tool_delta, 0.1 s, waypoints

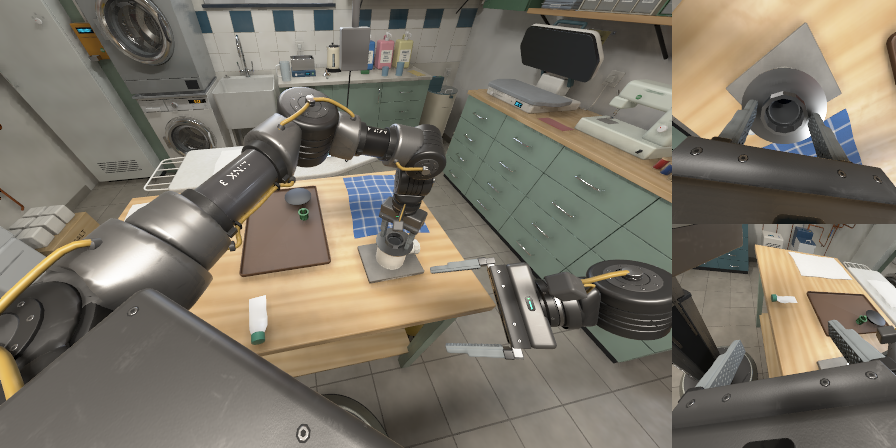R 182 362 159, -88 45 15, -6 -42 91, 110. L 175 505 428, 0 100 0, -80 0 60, 68. Base. Camera 623, 0 72 69, 100 0 0

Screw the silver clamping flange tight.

R500500500 L500500500500500499500 B500500500
